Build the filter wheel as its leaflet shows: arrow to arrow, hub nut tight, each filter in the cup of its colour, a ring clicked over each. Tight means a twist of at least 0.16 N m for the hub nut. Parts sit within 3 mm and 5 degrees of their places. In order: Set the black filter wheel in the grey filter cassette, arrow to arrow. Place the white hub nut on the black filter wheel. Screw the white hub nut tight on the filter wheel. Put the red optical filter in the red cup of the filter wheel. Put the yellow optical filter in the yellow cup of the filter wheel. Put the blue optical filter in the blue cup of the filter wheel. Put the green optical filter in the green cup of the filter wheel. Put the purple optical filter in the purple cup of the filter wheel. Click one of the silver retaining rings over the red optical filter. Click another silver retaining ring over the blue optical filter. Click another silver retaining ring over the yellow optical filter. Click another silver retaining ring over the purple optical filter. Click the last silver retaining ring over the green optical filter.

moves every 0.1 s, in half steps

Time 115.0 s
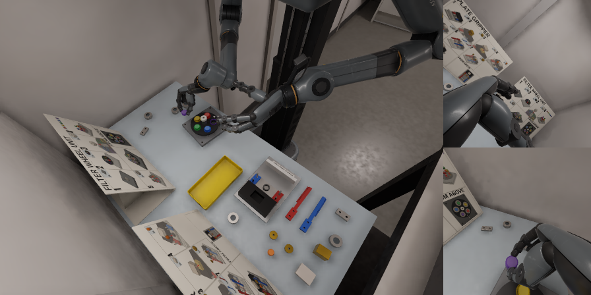C558 R454664401475590464428507569009t517528623i525563625m506544564r486543557e504617488 L500606352409509540536470588096t517513622i529394623m506393625r482393621e636590385

R607494498500496500500i499489496e542504511
R604510499500494500500e537502508
R587540499e533502503
R565564498502498499500t502509498i499491497e524500496
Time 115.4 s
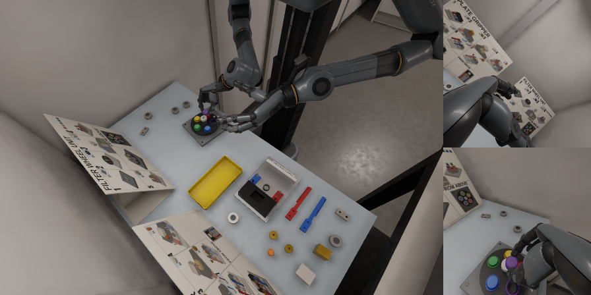C558 R476666401476590463425507566010t517528623i525562624m506545563r486543557e512617490 L500606353409509540536470588096t517513622i529394623m506393625r482393621e636590385

R536564500t502505499i500495499
R513548500m500499501r500500501
R502528499t502506499
Rt501504499i500495498m500499502
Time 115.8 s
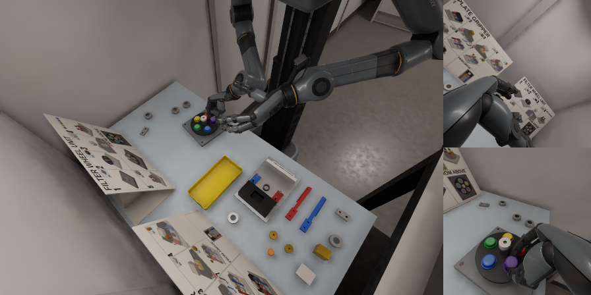C558 R481677401476590464425507566010t517527623i525563625m506544564r486543557e514617488 L500606352409509540536470588096t517513622i529394623m506393625r482393621e636590385

Rm500500502r500499501
Ri500495499r500499501
hold
R498504501
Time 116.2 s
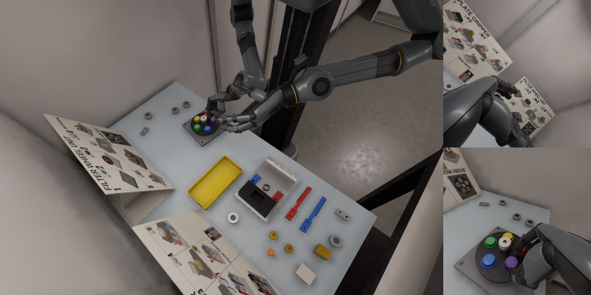C558 R481677401476590464425507566010t517527623i525563625m506544566r487542558e514617489 L500606353409509540536470588096t517513622i529394623m506393625r482393621e636590385

R498508501
R498510501
R500510500
R500508500
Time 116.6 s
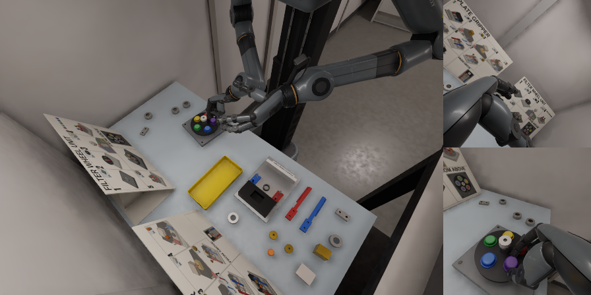C558 R481679401476590464425507566010t517527623i525563625m506544566r487542558e514617488 L500606352409509540536470588096t517513622i529394623m506393625r482393621e636590385

R500508500
R500510500
R500510500
R500500500t501506499i500494498m500500501r500500501
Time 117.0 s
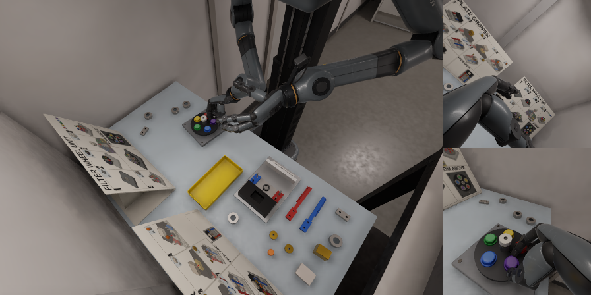C558 R481681401476590463425507566010t517527623i525563625m506544566r487542558e514617488 L500606353409509540536470588096t517513622i529394623m506393625r482393621e636590385

Rt500507499m500500499r500501500
hold
Rr500500499
Rr500500499
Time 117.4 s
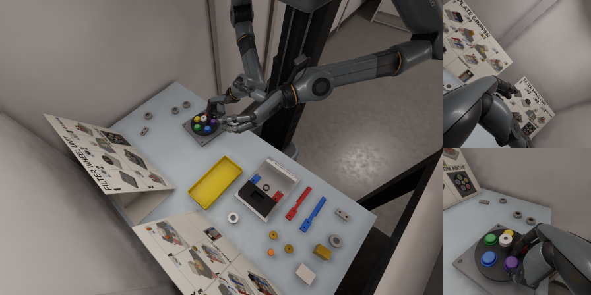C558 R481680401476590464425507566010t517527623i525563625m506544565r487543558e514617488 L500606352409509540536470588096t517513622i529394623m506393625r482393621e636590385

hold
Rt501505499
R500502500500498500500t501502500i500498500
R500502500500496500500t500499500i500501500
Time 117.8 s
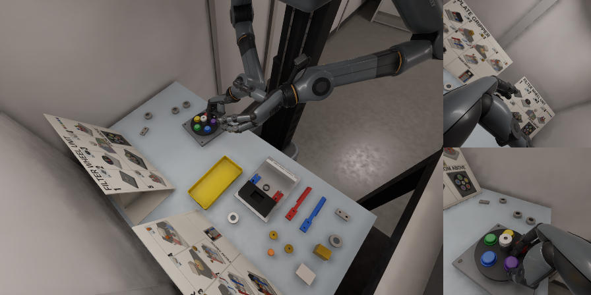C558 R481680401476590463425507566010t517527623i525563625m506544565r487542558e514617488 L500606353409509540536470588096t517513622i529394623m506393625r482393621e636590385

Rt500499500i500501500
Rt500498500i500502500
Rt500498500i500502500
R498500501t500495500i501505500m500500501r500500501
